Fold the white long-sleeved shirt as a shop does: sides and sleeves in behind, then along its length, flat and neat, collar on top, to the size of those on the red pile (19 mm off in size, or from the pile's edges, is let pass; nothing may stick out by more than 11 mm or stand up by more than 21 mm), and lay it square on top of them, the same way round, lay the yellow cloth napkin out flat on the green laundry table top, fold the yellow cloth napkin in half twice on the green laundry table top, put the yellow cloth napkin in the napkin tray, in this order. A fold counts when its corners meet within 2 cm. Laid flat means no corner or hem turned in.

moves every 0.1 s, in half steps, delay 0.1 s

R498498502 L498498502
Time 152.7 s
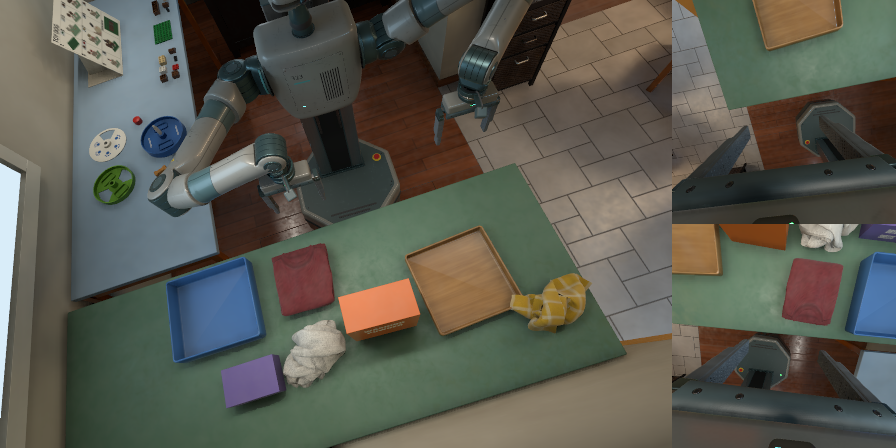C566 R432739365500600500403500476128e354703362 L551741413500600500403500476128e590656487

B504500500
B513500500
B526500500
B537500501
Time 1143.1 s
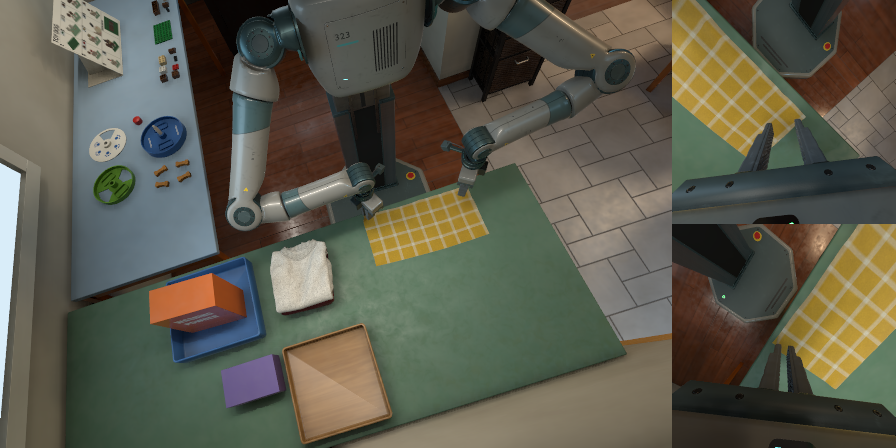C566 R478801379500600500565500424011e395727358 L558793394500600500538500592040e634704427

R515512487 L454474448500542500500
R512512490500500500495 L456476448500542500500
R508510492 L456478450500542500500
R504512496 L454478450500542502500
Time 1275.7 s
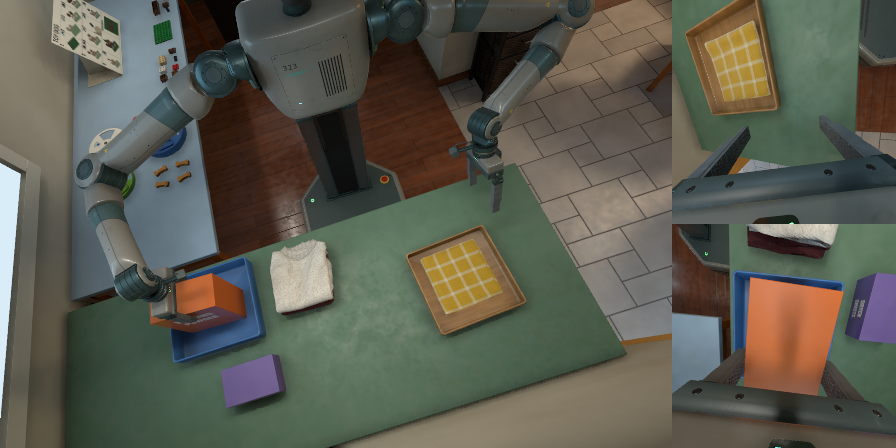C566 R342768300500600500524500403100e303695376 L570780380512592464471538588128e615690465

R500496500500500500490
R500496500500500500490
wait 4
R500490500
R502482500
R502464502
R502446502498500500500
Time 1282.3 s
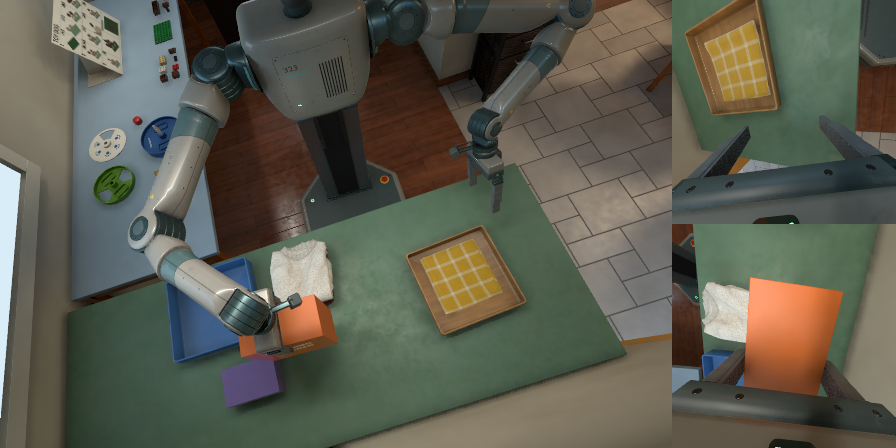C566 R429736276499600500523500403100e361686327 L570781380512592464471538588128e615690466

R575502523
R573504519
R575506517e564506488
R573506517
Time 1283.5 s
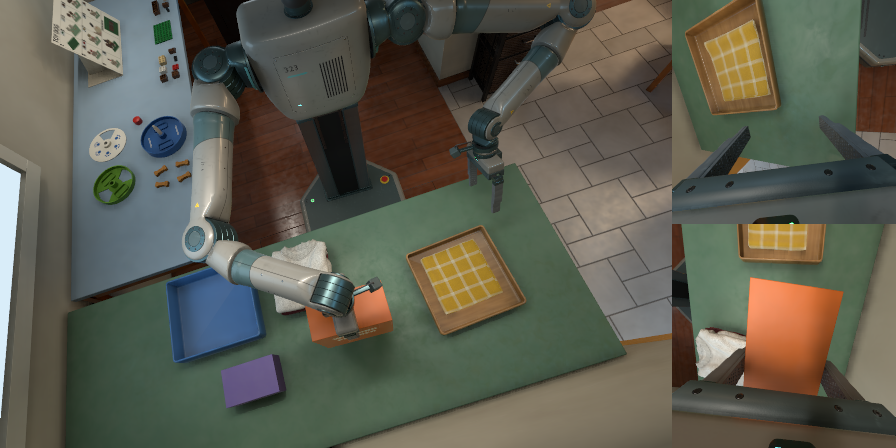C566 R469747286499600500524500403100e393692323 L571781380512593464471538588128e615690466

R569522527e566512506
R555528526
R541534522
R527540519
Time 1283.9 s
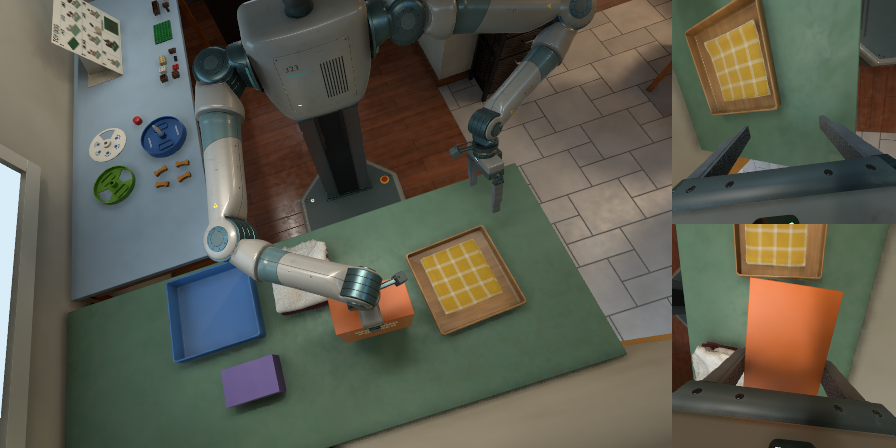C566 R482753290499600500524500403100e403695324 L571781380512592464471538588128e615690466

R515546515
R508538510e518520509
R502526506
R500506504
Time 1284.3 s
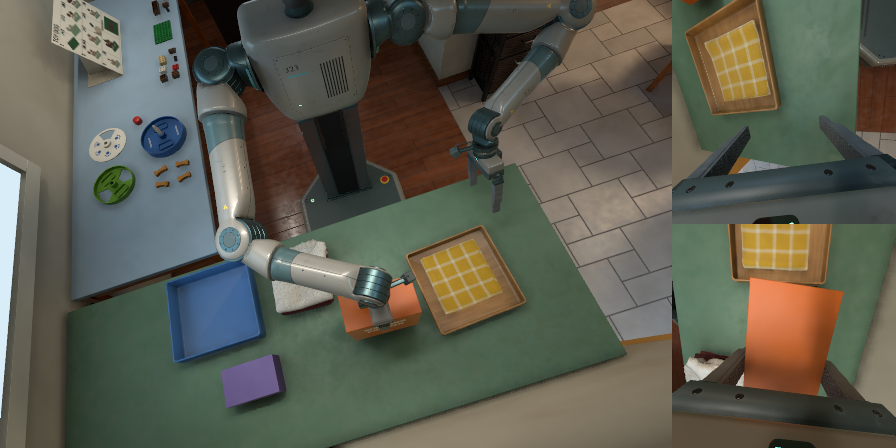C566 R486763292500600500524500403100e407700326 L571781380512592464471538588128e615690466

hold
hold
hold
hold
hold
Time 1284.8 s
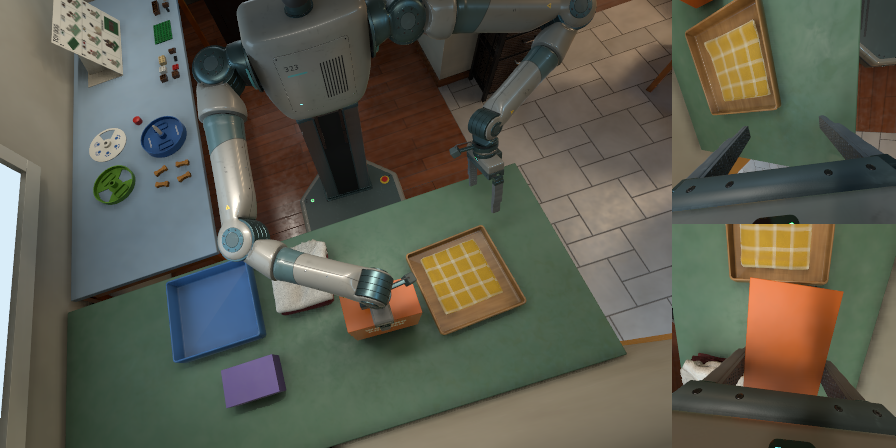C566 R486766292499600500524500403100e407701326 L571781380512592464471538588128e615690465

R496486502
R492484502
hold
R492484502
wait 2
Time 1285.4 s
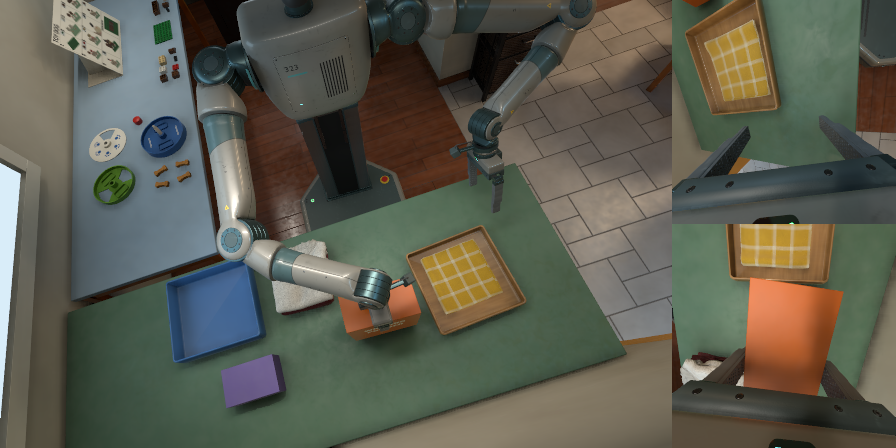C566 R485766292499600500524500403100e407701326 L571781380512592464471538588128e615690465

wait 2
R498488504
R496490504
R496494504
R496494502
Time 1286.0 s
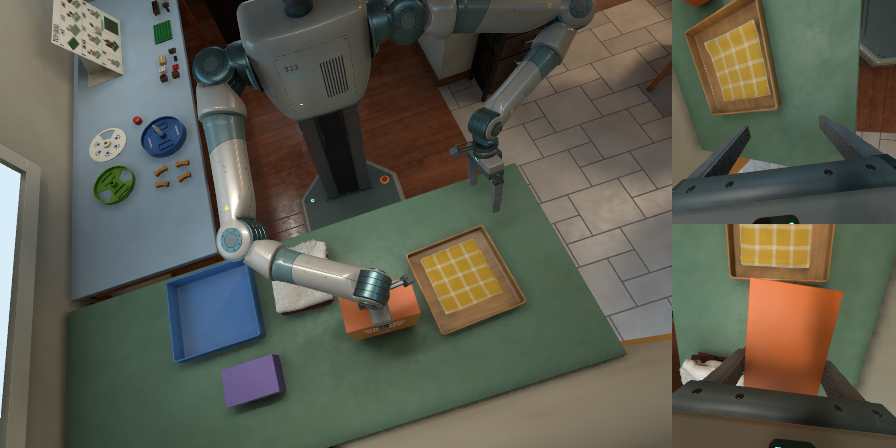C566 R485766292500600500524500403100e406702326 L571781380512592464471538588128e615690466

R496494502
R496494504
R496492504
R496490504
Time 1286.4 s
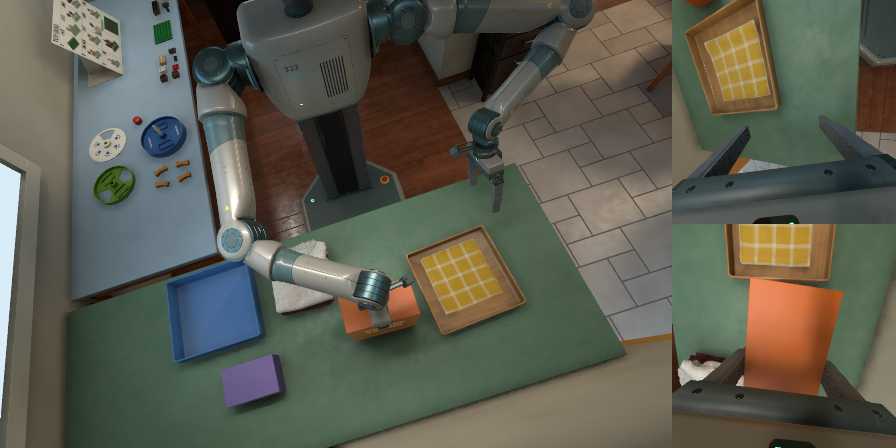C566 R485768292499600500524500403100e406702326 L571781380512592464471538588128e615690466

R496490504
R498490504
R498492504
R498492504
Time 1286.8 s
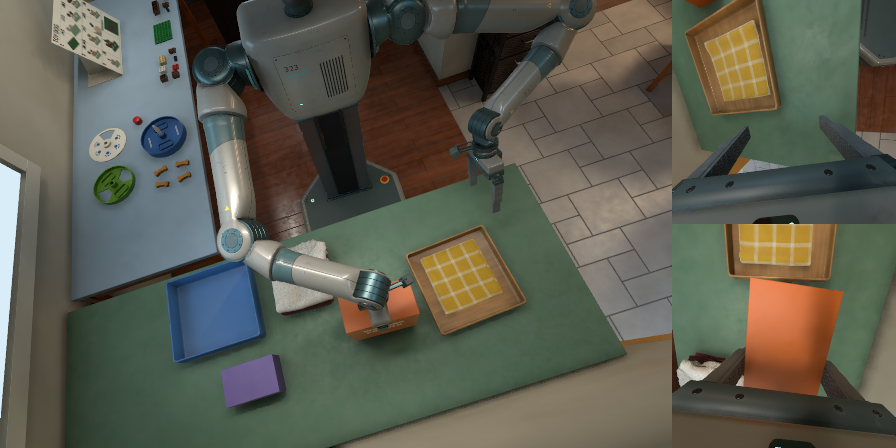C566 R485769292499600500524500403100e406703327 L571781380512592464471538588128e615690466

hold
R496492504
R496494502
hold
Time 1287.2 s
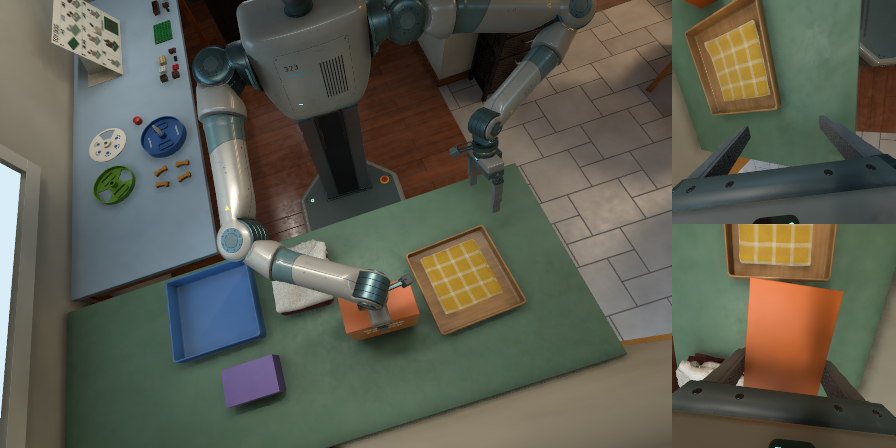C566 R485769292500600500524500403100e406703327 L571781380512592464471538588128e615690465

R496496502
R498498502
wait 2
R498486502
hold
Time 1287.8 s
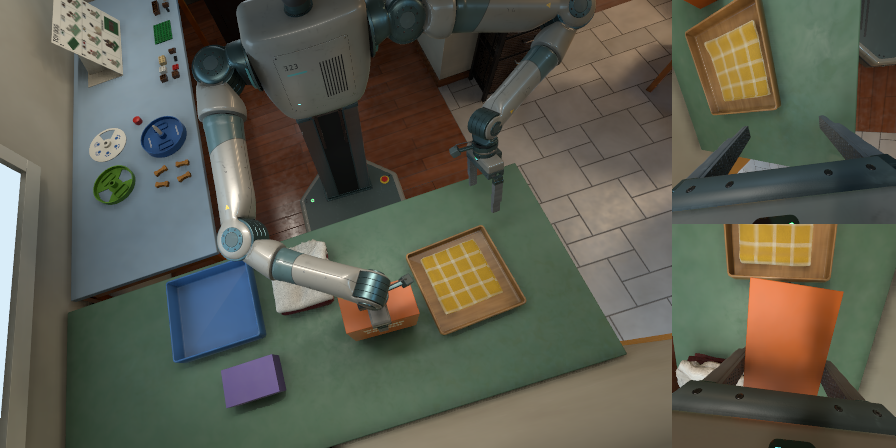C566 R485769292500600500524500403100e406703327 L571781380512592464471538588128e615690465

hold
hold
hold
hold
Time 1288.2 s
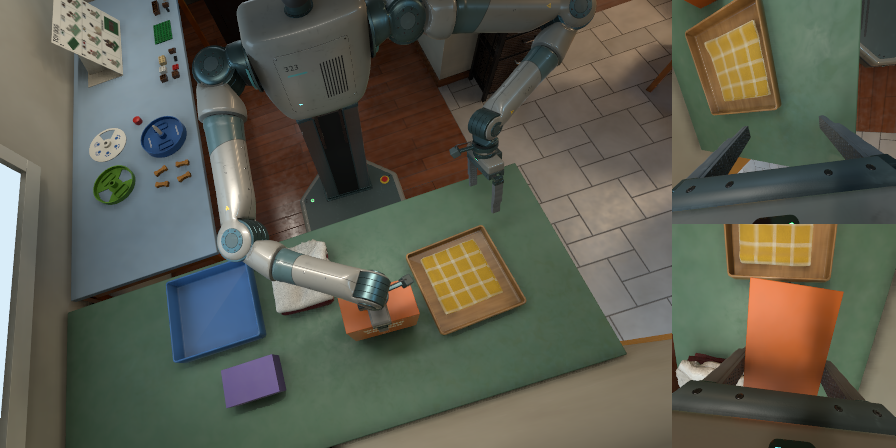C566 R485769292500600500524500403100e406703327 L571781380512592464471538588128e615690465

R496490502
R496492502
R496494502
R496496504
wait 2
R498486502
hold
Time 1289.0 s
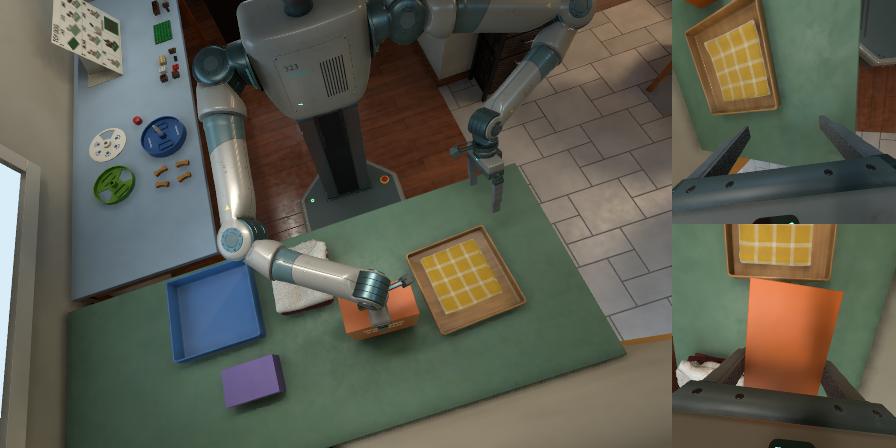C566 R485769292500600500524500403100e406703327 L571781380512592464471538588128e615690465

hold
hold
R498486504
hold
hold
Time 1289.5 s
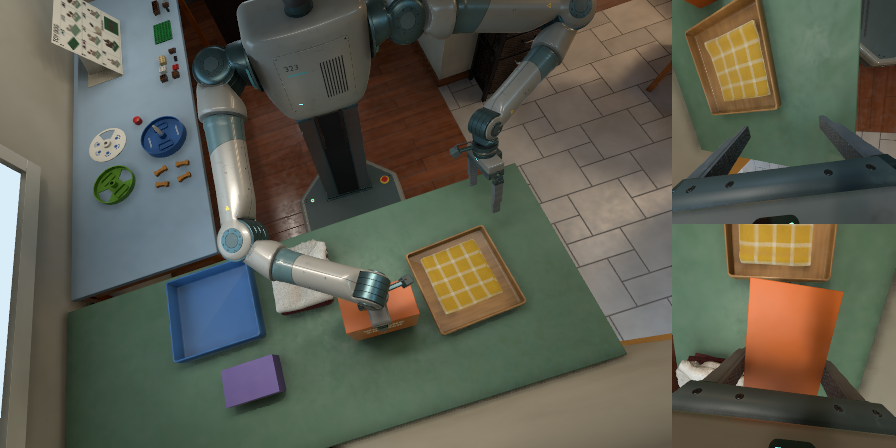C566 R485769292500600500524500403100e406703327 L571781380512592464471538588128e615690465

hold
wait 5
R498496504500500500528
hold
hold
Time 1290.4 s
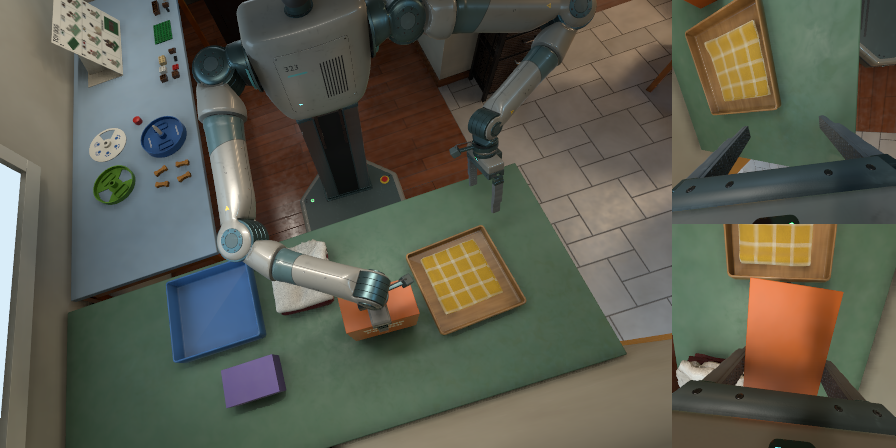C566 R485769292500600500524500403115e406703327 L571781380512592464471538588128e615690465

R494506502
hold
hold
hold
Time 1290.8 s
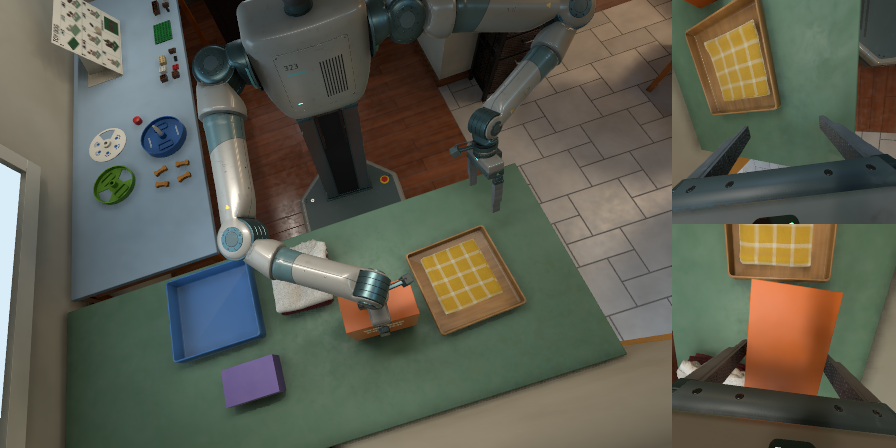C566 R485769292500600500524500403128e406703327 L571781380512592464471538588128e615690465

hold
hold
R498498502
hold
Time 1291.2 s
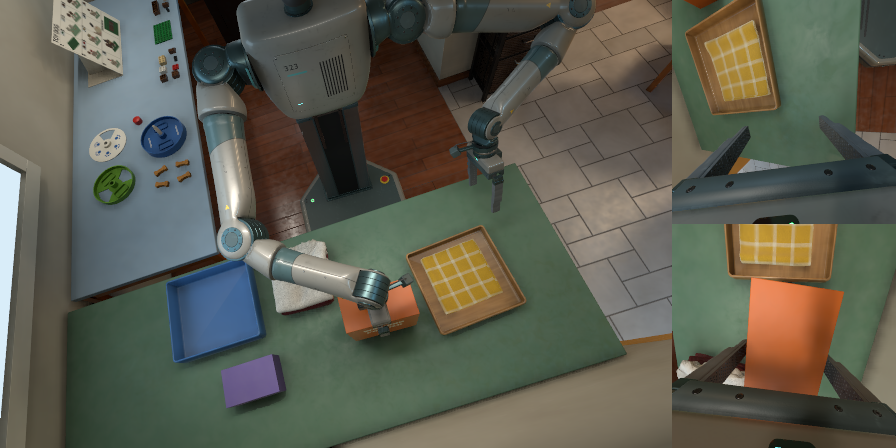C566 R484769292500600500524500403128e406704327 L571781380512592464471538588128e615690465

R498500502
hold
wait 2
R498492502
R498482504
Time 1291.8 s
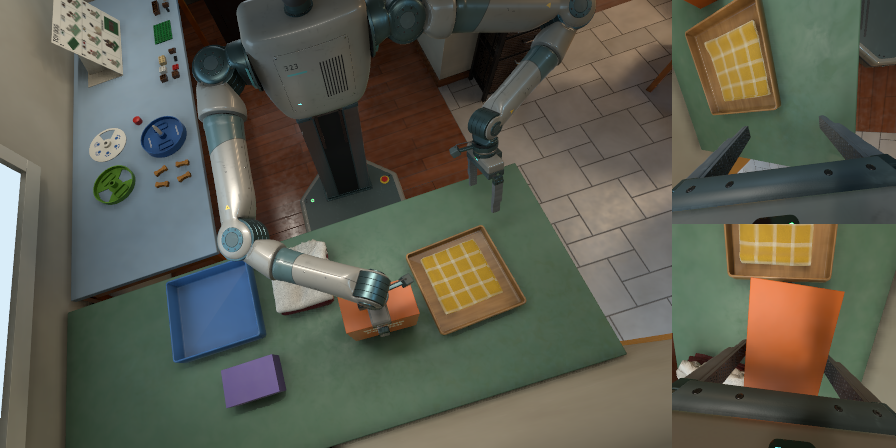C566 R484769292500600500524500403128e406704327 L571781380512592464471538588128e615690465

R498458502
R498432498
R500408498
R500396502
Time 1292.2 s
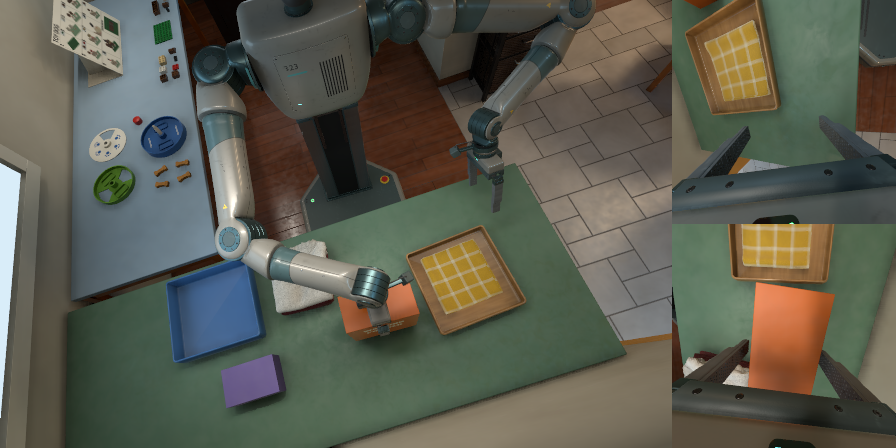C566 R485762292500600500524500403128e406701326 L571781380512592464471538588128e615690465

R496400508
R491410516e498450488
R483426535e478448487
R472442557e460450486
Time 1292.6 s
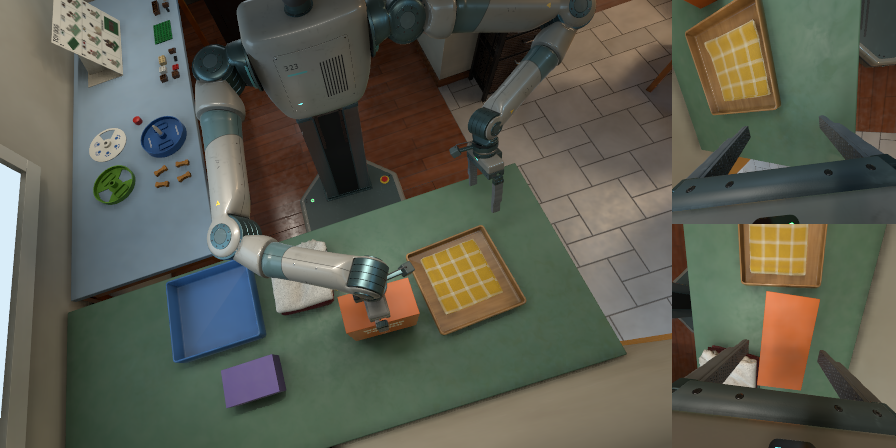C566 R484745293500600500524500403128e405693324 L571781380512592464471538588128e615690465

R457458578e440452488
R447472590500500500500
R444484592496500500500
R449494588492500498500e440502502
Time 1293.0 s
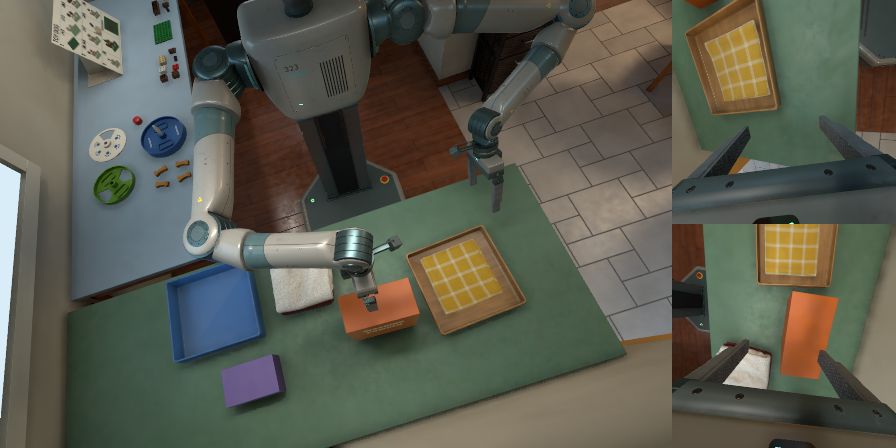C566 R478738306500600498524498403128e396685322 L571781380512592464471538588128e615691465

R453500584488500498500
R451504582486500495500e446488502
R449506582486500497500e448480502
R449506580488500498500
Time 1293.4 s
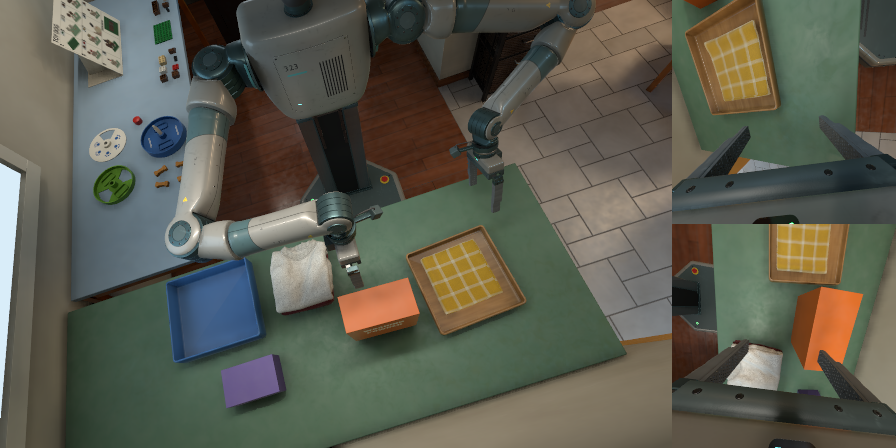C566 R469738320502599490523490403128e385684322 L571781380512592464471538588128e615690465

R451504578488498498500
R453506574488500496500
R460504561490500498500
R470502543494500498500
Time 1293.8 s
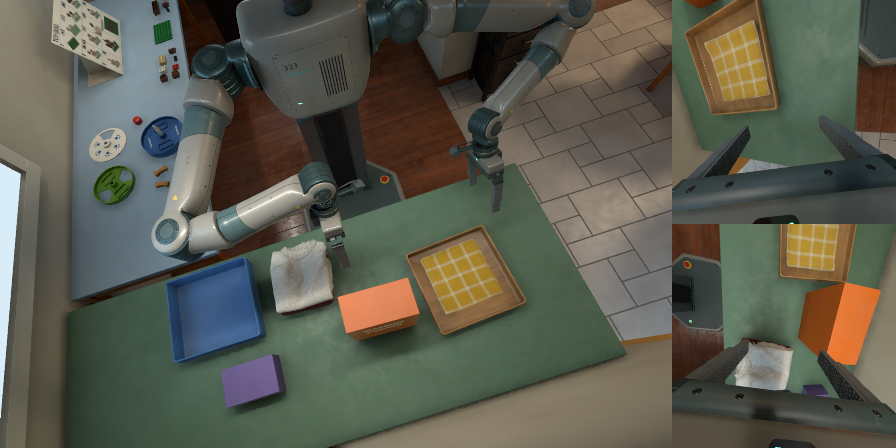C566 R461739333504598482523481405128e378683323 L571781380512592464471538588128e615690465

R481502525
hold
hold
hold
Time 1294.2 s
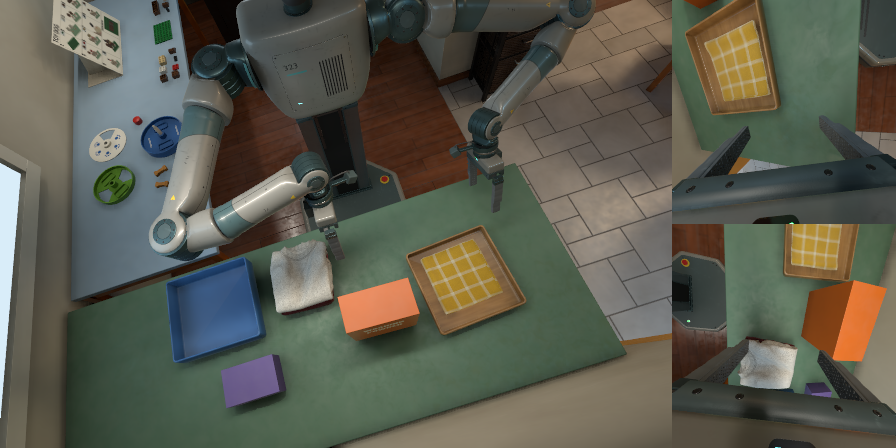C566 R458739337505598480523479405128e376684323 L571781380512592464471538588128e615690465

R498498502500500500500
hold
hold
hold
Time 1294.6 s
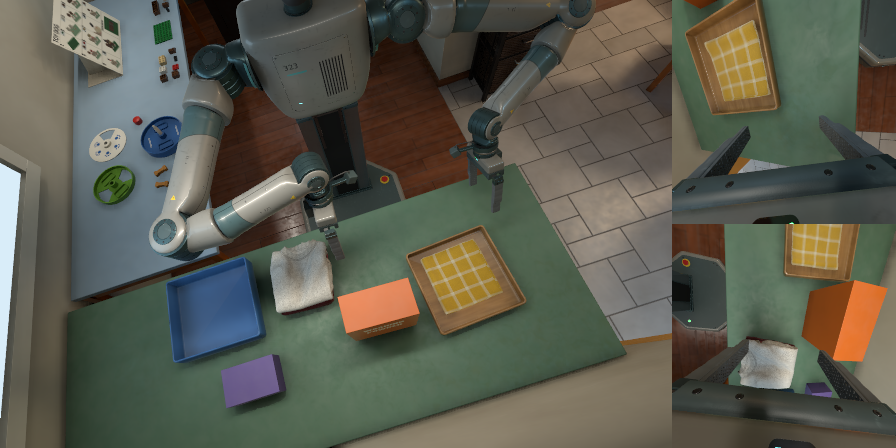C566 R458739338505598480523479405128e376684323 L571781380512592464471538588128e615690465

hold
hold
hold
hold
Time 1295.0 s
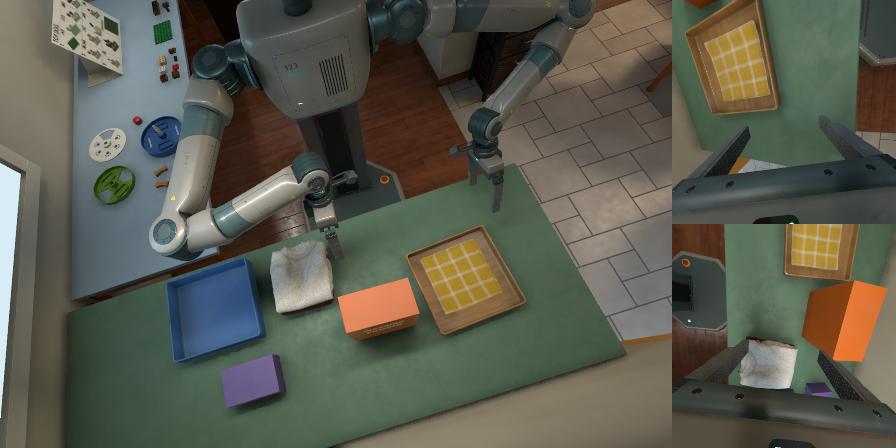C566 R459739337505598480523479405128e376684323 L571781380512592464471538588128e615690465

done
